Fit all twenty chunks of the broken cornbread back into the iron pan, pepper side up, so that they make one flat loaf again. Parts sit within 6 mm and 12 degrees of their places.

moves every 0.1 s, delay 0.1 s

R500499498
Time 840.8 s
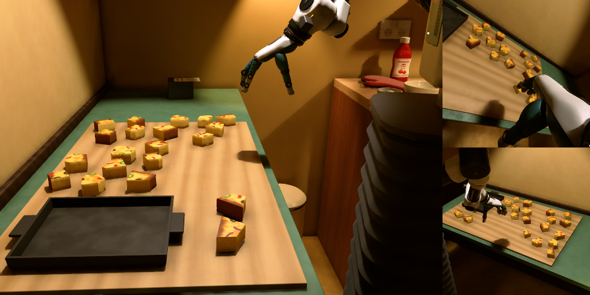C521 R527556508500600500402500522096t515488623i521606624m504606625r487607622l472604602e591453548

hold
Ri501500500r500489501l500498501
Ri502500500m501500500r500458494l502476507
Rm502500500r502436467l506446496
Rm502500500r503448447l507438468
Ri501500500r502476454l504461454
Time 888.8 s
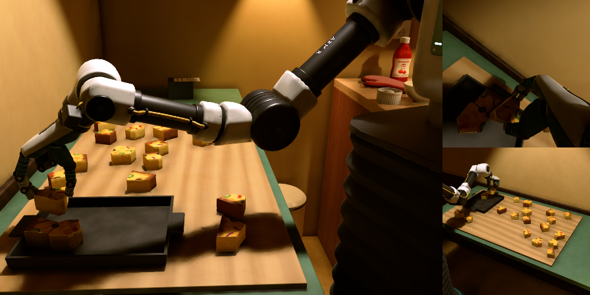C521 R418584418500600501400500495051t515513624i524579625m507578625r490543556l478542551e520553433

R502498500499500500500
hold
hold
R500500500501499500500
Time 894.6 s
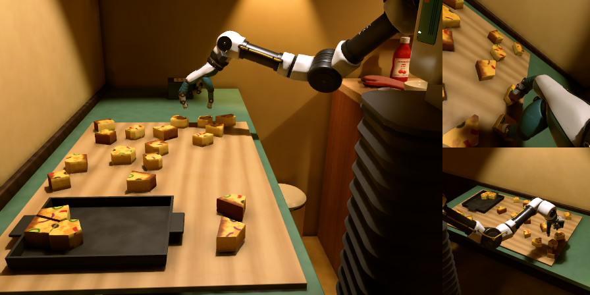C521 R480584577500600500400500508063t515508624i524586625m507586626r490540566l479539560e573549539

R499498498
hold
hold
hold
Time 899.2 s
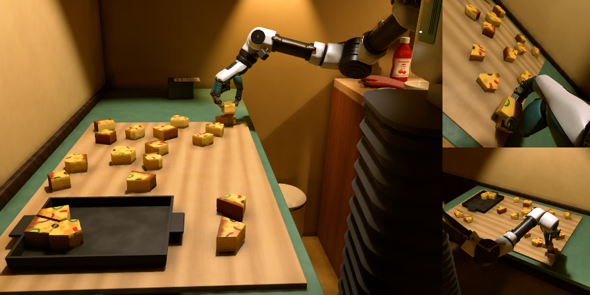C521 R502584581500600501403500474037t515519625i523571625m506571626r490541557l479541552e598543556

hold
Rr500501499
R501498499
B500499504
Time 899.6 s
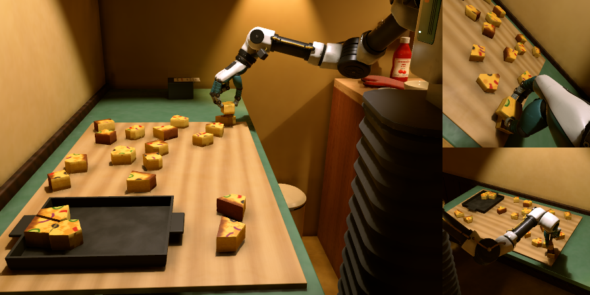C521 R502584581500600500403500474037t515519625i523571625m506571626r490542556l478541551e597543556

B499497510
B499495518
B499493526
B498490533
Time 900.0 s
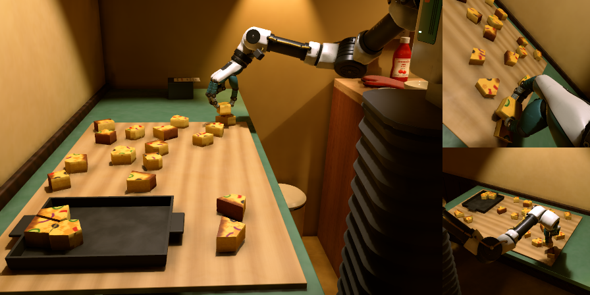C521 R496584577500600500405500469037t515519625i523571625m506571626r490542556l478541551e592542557

B497488539
B498487546
B498485553
B497484558
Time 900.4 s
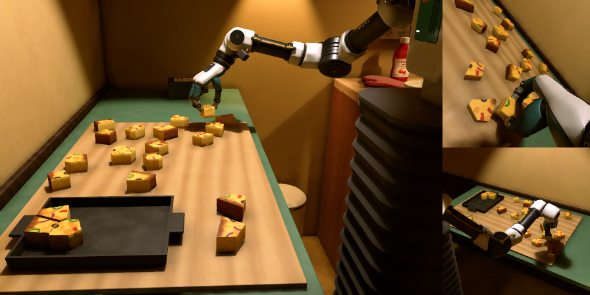C521 R483584568500600500409500459037t515519625i523571625m506571626r490542556l478541551e583542559

B497482564
B497480569
B497479573
B496478576
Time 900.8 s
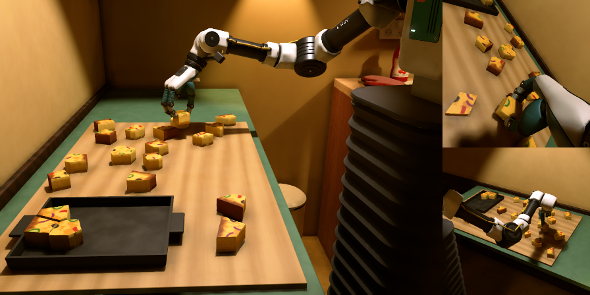C521 R463584548500600500419500442037t515519625i523571625m506571626r490542556l478541551e564543559

B496477580
R501498499500500501500 B497477582
B497477583
B497476584
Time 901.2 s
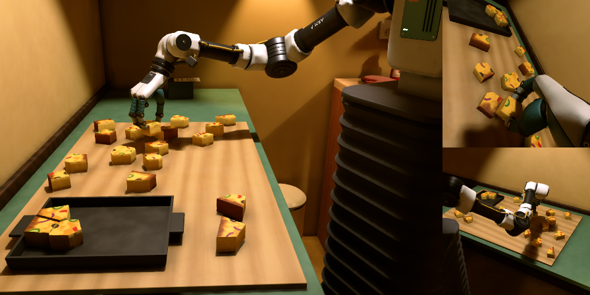C521 R445584520500600500435500424037t515519625i523571625m506571626r490542556l478541551e540542555

B496476585
B496476584
B497476582
B497476581
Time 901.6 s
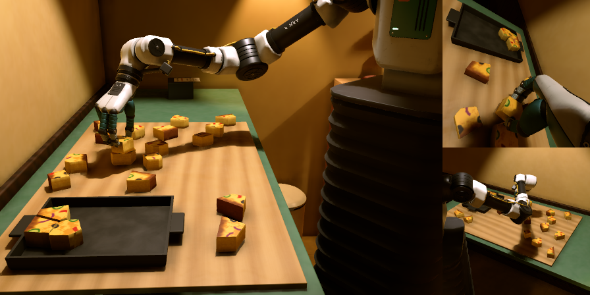C521 R434584486500600500456500410037t515519625i523571625m506571626r490542556l478541551e517542544

B497477580
B497479575
B497480571
B497481567
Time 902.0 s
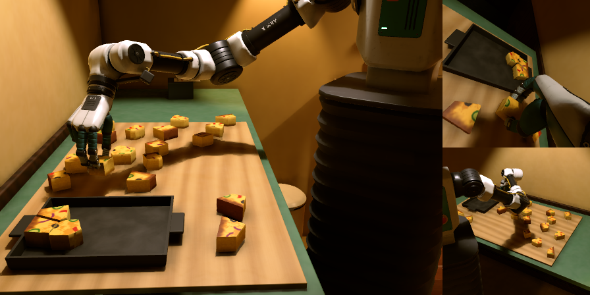C521 R431584449500600500481500402037t515519625i523571625m506571626r490542556l478541551e494542525

Rm501494498r500501499 B497482562
B497484556
B497486551
B498488545
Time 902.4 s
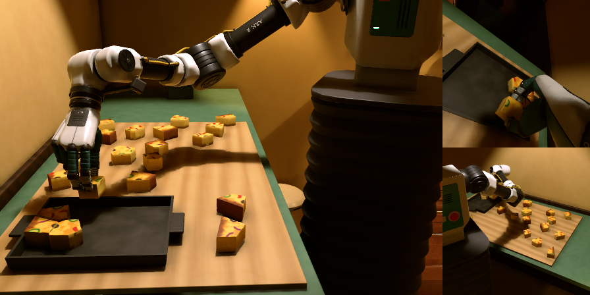C521 R434584428500600500497500400037t515519625i523571625m507571625r490543556l478541551e486542514

B498489538
B498491531
B499493524
B499496516
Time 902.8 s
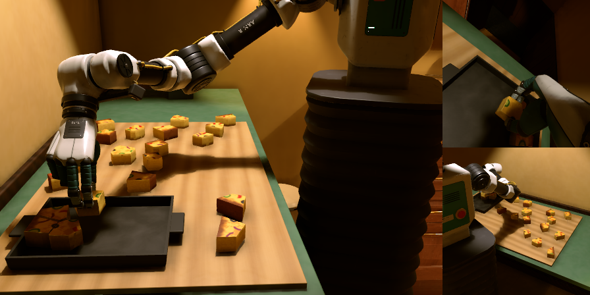C521 R438584413500600500507500400036t515519625i523571625m507571625r490543556l478541551e480542503

B499498508
hold
hold
hold
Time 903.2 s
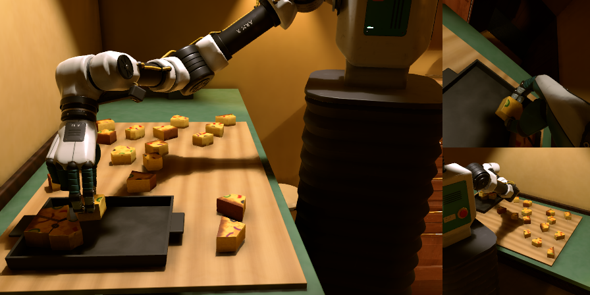C521 R439584410500600500510500400036t515519625i523571625m507571625r490543556l478541551e479542500

hold
hold
hold
hold
R505500500501503501500
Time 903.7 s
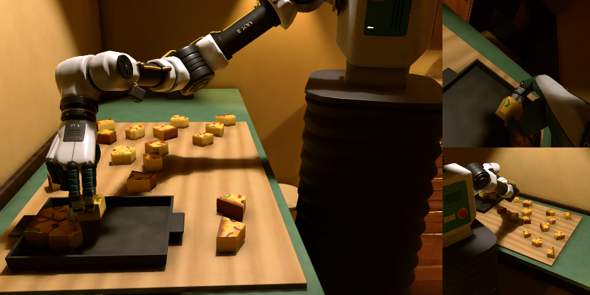C521 R439584410500600500509500400036t515519625i523571625m507571625r490543556l478541551e479542500

R508502499501506502500
R509504498500506502500
R507504499500504501500
R504504500
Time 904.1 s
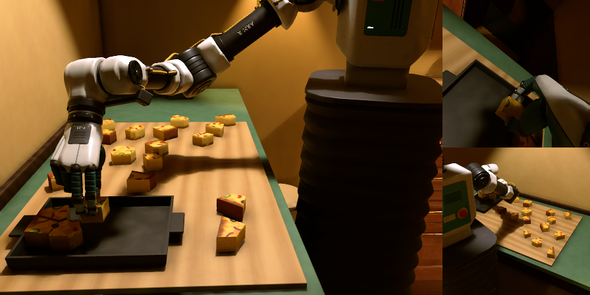C521 R441586410498600501503501400036t515519625i523571625m507571625r490543556l478541551e480545502

R502504500500501500500
R500506500t502510499i500497500
R500507499
R501507499
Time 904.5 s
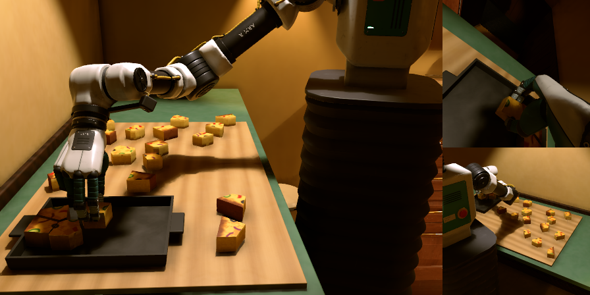C521 R441589409498600501501501400037t515519625i524571625m507571625r490543556l478541551e482546501

R501506500
R501506501
R501507501
R501507500t499510498i499496499
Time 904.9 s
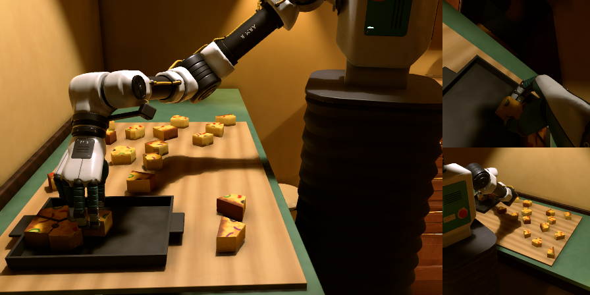C521 R441593409498600501501501400037t517520625i524571626m507571625r490543556l478541551e483548500

R501505500
R501502500500500501500
R501501501
hold
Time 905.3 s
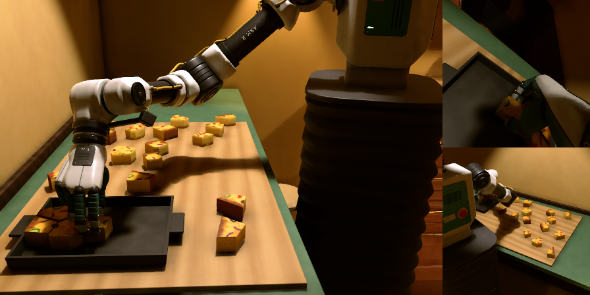C521 R441595409497600501501501400036t516520625i523571625m507571625r490543556l478541551e484549500

R502499500
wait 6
R502499500
hold
hold
hold
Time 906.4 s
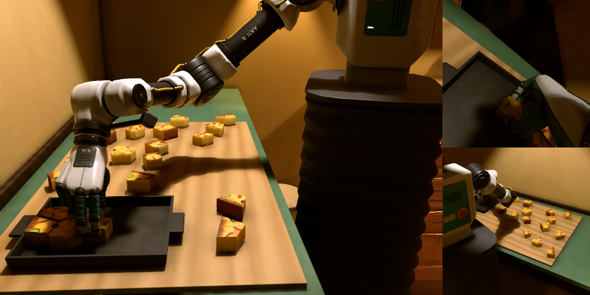C521 R441596409497600501501501400038t515519625i524571626m507571625r490543556l478541551e484549500

Rt500505499i500498500m500498499
Rt501500500i500500501m500499500
Rt500498500i500502500m500502500
Rt500496500i500504500m500504500
Rt500490500i500511499m500512500r500499502l500499501
Ri500511500r500496503l501497503
Rt500495500r500498506l501498505
Ri500503500r500499504l500499503
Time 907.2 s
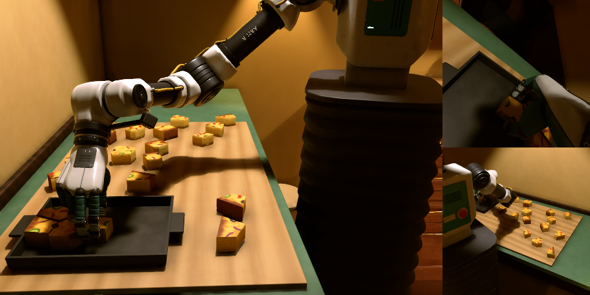C521 R442596409497600501501501400055t515511625i524580625m507581625r490542557l478540552e484549500

Rr500500503l500500502
Rt500501500m499500500r500501504l500501503
R501493500
R501483500500500499500
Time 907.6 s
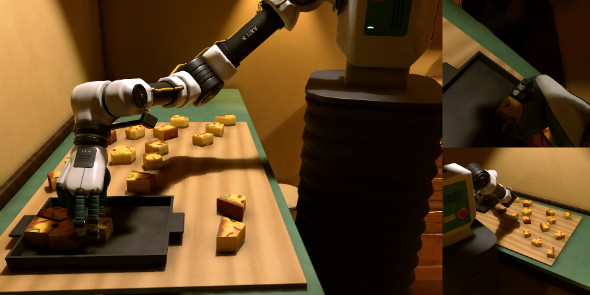C521 R441596409497600501501501400059t515510625i524583625m507583625r490540562l478539556e484549500

R494475499500497498500r500500502l500500502
R483471496500492498500r500499501
R475477493500488498500r500499501
R471487492500487499500l501499500
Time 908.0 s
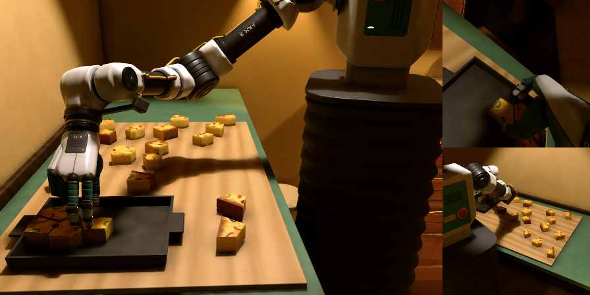C521 R437586408500600501509501400058t515510625i524583625m506583625r490541566l478540559e480543492

R478496493500489500500
R491498496500494500500
hold
hold
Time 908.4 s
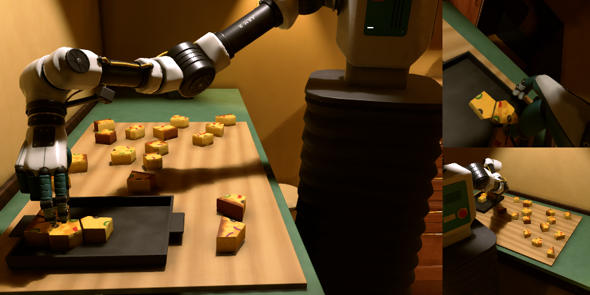C521 R429585405501600501521500402058t515510625i524583625m506583625r490540566l479539559e480539482

hold
hold
hold
B495500491
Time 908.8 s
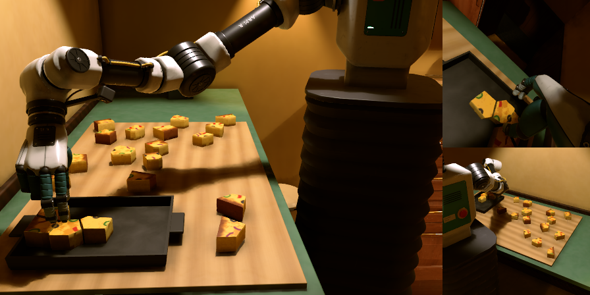C521 R429585405501600501521501402058t515510625i524583625m506583625r490540566l479539559e480539482

B487499475
B478499457
B472499445
B468499438
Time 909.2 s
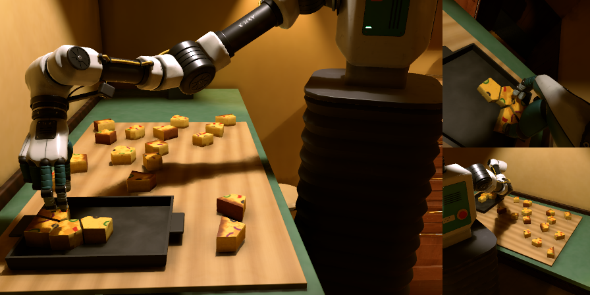C521 R424585420501600501515501401058t515510625i524583625m506583625r490540566l479539559e480539495

B469499440
B474499450
B482499464
B491499481
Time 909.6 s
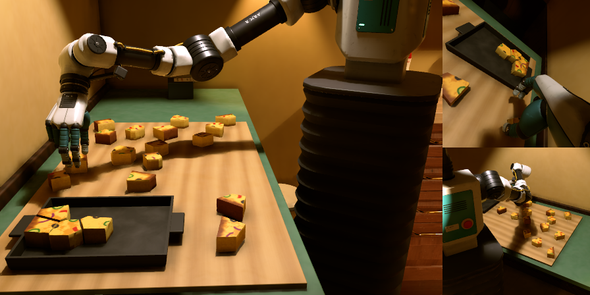C521 R418584465500600500497500400058t515510625i524583625m506583625r490540566l479539559e485539526

B496498488
B492493477
B485488460
B480484447
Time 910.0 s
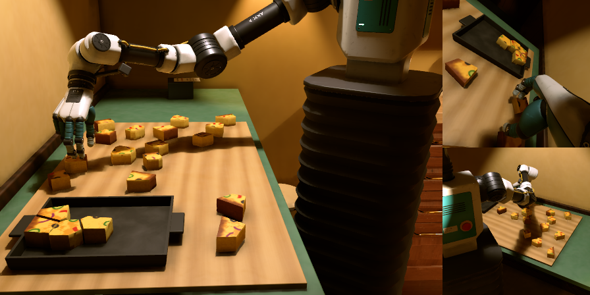C521 R416585477501600501491501400058t515510625i524583625m506583625r490540566l479539559e487539536

B477482440
B476482441
B480485449
B486489462
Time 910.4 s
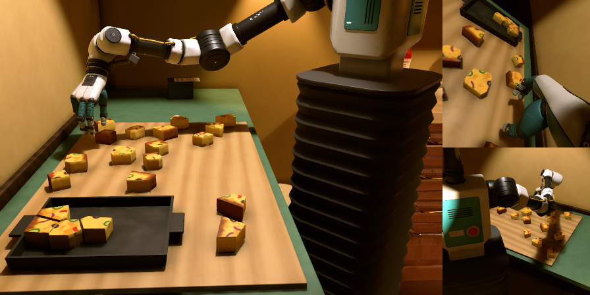C521 R411585523501600500474500403058t515510625i524583625m506583625r490540566l479539559e492539567

B493494480
hold
hold
hold
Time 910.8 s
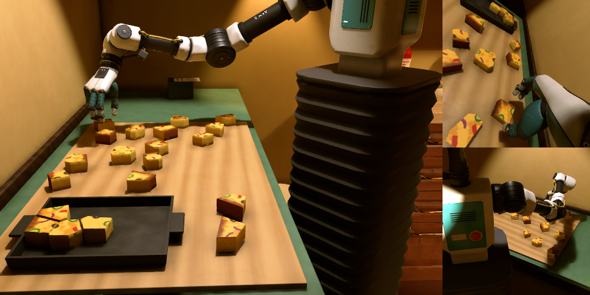C521 R412584540501600500467500405058t515510625i524583625m506583625r490540566l479539559e495539579

hold
hold
hold
hold
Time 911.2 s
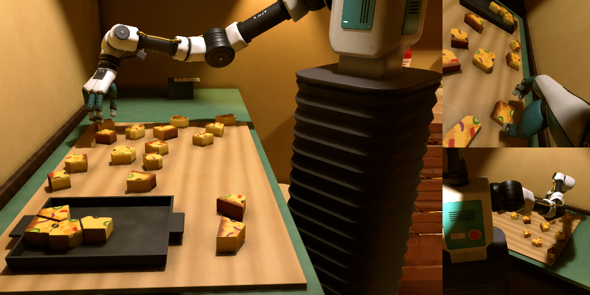C521 R412585540501600500468501405058t515510625i524583625m506583625r490540566l479539559e495539579

hold
R499502497500499501500t500499500i500501500m500501500
R497507496
R498517497
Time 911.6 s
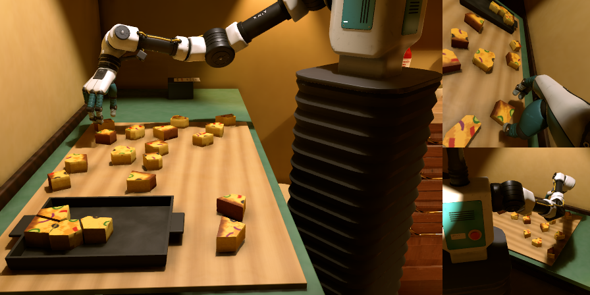C521 R411586539500600500468500405059t515510625i524584625m506584625r490540566l479539559e494539576

R500523499500499500500
R502522500
R502514500
R503507500500500501500
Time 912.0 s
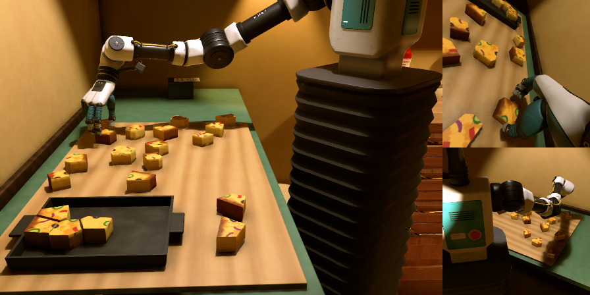C521 R410594538501600500469500405060t515510625i524584625m506584625r490540566l479539559e494539572

hold
hold
hold
hold
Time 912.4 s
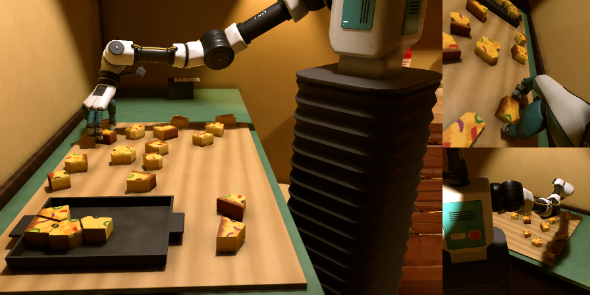C521 R410597538500600500469500405060t515510625i524584625m506584625r490540566l479539559e494539572

hold
R502497501
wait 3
Rt500504500i500495500m500495500
hold
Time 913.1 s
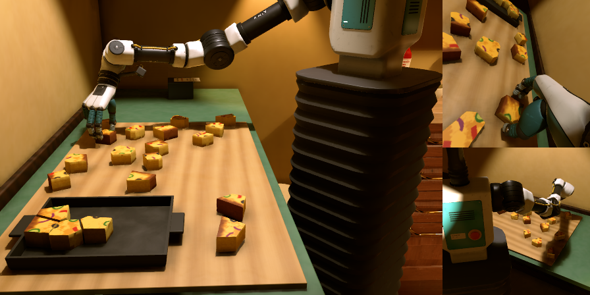C521 R410596539500600500469500405059t515510625i524583625m506584625r490540566l479539559e494539572

Rt500504500i500495500m500495500
Rt500504500i500495500m500495500
Rt500504500i500495500m500495500
Rt500504500i500495500m500495500
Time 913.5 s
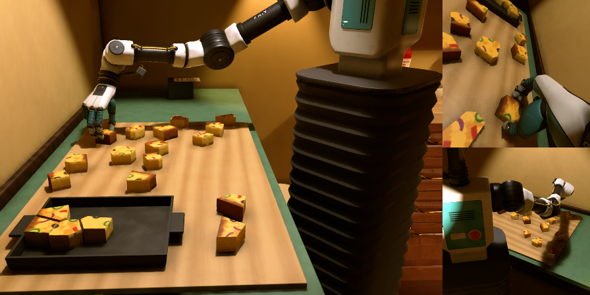C521 R410596539500600500469500405048t515514625i524577625m506577625r490540566l479539559e494539572

Rt500504500i500495500m500495500
Rt499500500i500495500m500498500
Ri500495500m500501500
Rt500505499i500499499m500498499
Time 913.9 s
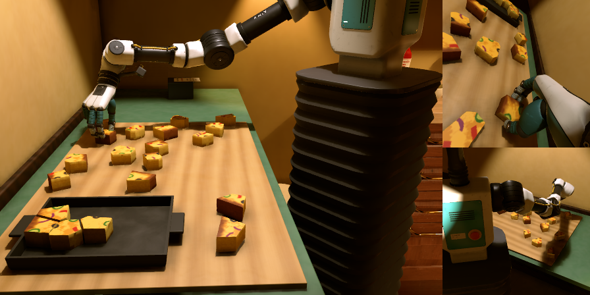C521 R410596539500600500469500405043t515515625i524572626m506574626r490540566l479539559e494539572

Rt501511498i500498499m500496498r500500497l500501498
Rt501512498m500495499l501500497
R502493500t501510499i499496500r500500497
R503484500t501508499r500500497l501500498
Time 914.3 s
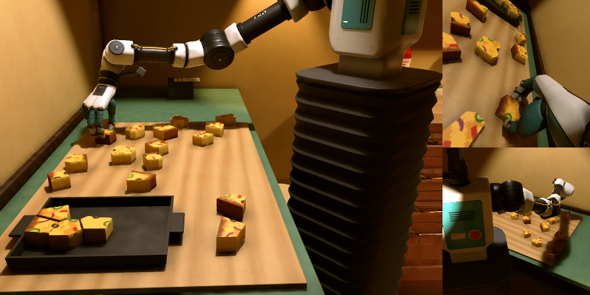C521 R410596539500600500469500405041t515518624i524573625m506574625r490540563l479539557e494539572

R503475498500502500500r500500497l500500498
R502468494500504500500l500500498
R502472484500511500500r500500497l500500498
R502484470500520500500
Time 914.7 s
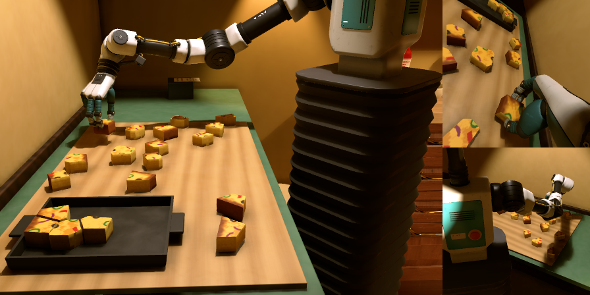C521 R410585536500600500462500408041t516517624i523573626m506574625r490540560l479539554e495540576

R503495459500527500500r500501497l500501498
R502497453500530500500
R502498453500531500500
R502498452500532501500r499501499l500501499
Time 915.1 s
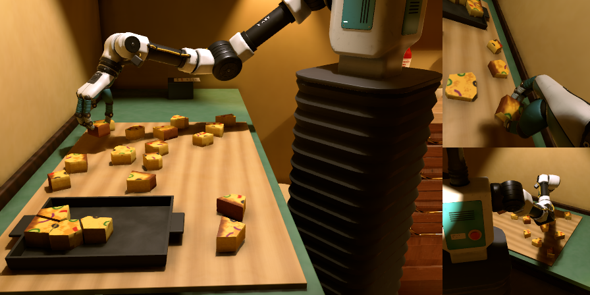C521 R411584520501600500431501427041t516517624i523573626m506574625r491541557l479540552e499547568

R502498453500532501500
R502498453500532500500
R502498453501531500500t500509499r500501499l500501499
R502498453501530501500
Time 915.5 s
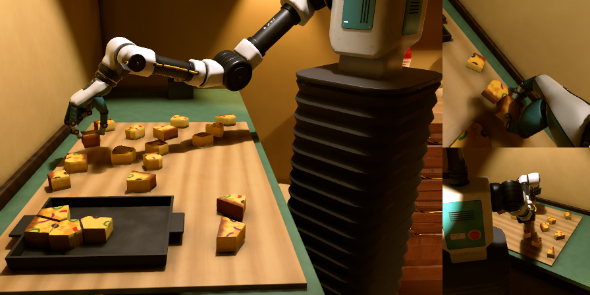C521 R411584500501600499406501466041t516517624i523573626m506574625r490541557l478541552e505551545

R502498458501527501500
R502498470501519501500
R502498484501511501500
R502498495500505500500
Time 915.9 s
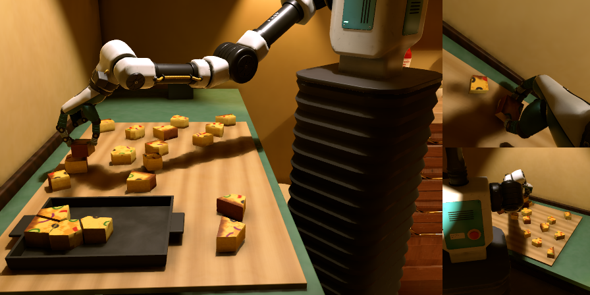C521 R411584485500600500400500500041t516517624i523573626m506574625r490542556l478542551e507542525

hold
hold
hold
B502502500
